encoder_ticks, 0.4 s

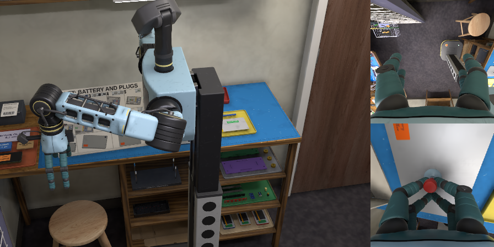R joints 4 91 -123 118 -64 -48 -40, -36 -395 881, 21 1 -98, -98 -5 -21, 5, tips 18 -12 130, 19 10 130, -19 4 131, -19 -6 131. L joints -1 121 21 96 124 -103 106, 388 410 1378, 0 0 -100, 0 -100 0, 112, tips 19 66 131, 19 -66 131, -19 -66 131, -19 66 131. Torso joints 876. Base. Camera 205 1411 2227, -13 -80 -59, -99 16 1
2090,3080,645,3388,1322,1498,1593,5,18,-12,130,19,10,130,-19,4,131,-19,-6,131,2037,3422,2281,3137,3455,871,3252,112,19,66,131,19,-66,131,-19,-66,131,-19,66,131,876,0,0,2048

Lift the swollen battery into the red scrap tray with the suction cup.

2065,3036,626,3341,1254,1413,1662,0,18,12,117,19,-24,107,-19,-32,102,-19,30,103,2037,3422,2282,3138,3455,871,3252,112,19,66,131,19,-66,131,-19,-66,131,-19,66,131,876,0,0,2048
